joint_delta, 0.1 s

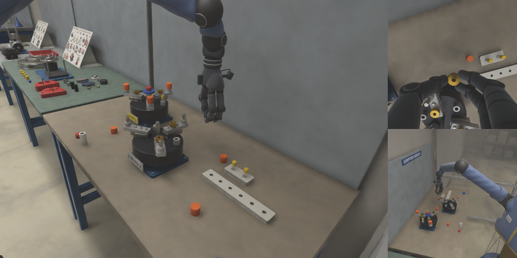R joints 125 8 111 94 60 32 -57, 632 -771 167, 1 -2 -100, -74 -67 0, 17, tips 0 -20 176, 15 21 178, -15 17 177. Torso joints 573. Base. Camera -136 -968 540, 83 27 -48, 34 -94 5

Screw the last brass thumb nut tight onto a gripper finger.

R516453486567506500484486t500510496i500492497m500493498 B500500500
